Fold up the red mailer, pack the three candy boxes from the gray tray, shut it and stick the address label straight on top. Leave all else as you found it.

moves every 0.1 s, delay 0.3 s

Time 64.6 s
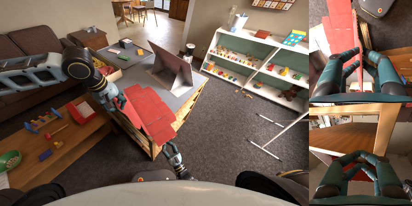C553 R520661295451483586413501451000t519495630i519504631m481506631r481497631e579612214 L463589310516598508415518451000t519505630i519493630m481493630r481506630e388534266 E497553

L482501493498518504500
L482501497499518504500e496499492
L483501501499519504500
L483501505499519504500
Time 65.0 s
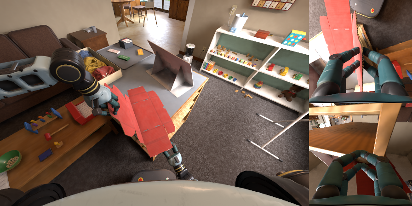C553 R520661295451483586413501451000t519495630i519504631m481506631r481497631e579612214 L457589305514599504407515466000t519505630i519493630m481493630r481506630e385536261 E497553

L485501510500520504500
L486501514500521504500
L489501518500521504500
L490500521500521504500
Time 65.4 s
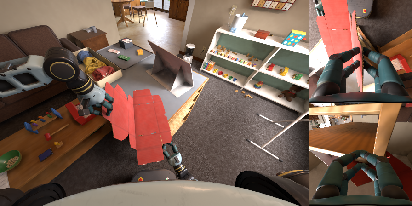C553 R520661295451483586413501451000t519495630i519504631m481506631r481497631e579612214 L451589305511599500402511487000t519505630i519493630m481494630r481506630e384536259 E497553

L493501521501520504500
L495501521501518504500
L497501515501513503500
L499501509
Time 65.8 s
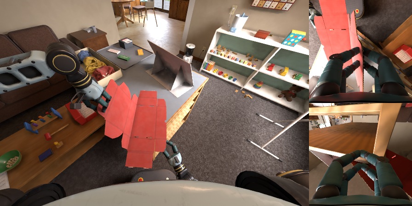C553 R520661295451483586413501451000t519495630i519504631m481506631r481497631e579612214 L446589311507600497401508510000t519505630i519493630m481494630r481506630e385536261 E497553

L500501503501503501500
L501501500501501501500
hold
hold
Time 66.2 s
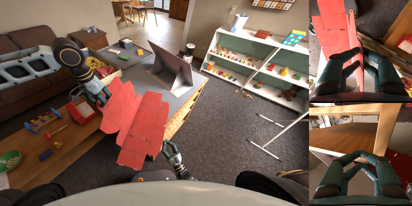C553 R520661295451483586413501451000t519495630i519504631m481506631r481497631e579612214 L444589316504600497404505527000t519505630i519493630m481494630r481506630e387536265 E497553

L502501507501506502500
L503501515501512502500
L505501524501517503500e515493518
L507501528501519503500
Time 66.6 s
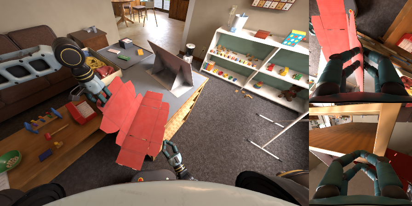C553 R520661295451483586413501451000t519495630i519504631m481506631r481497631e579612214 L444589317504600497404504528000t519505630i519493630m481494630r481506630e387536265 E497553

L509501529502521504500
L511501528503521504500m500531479
L512501527503521504500
L513501526503521503500
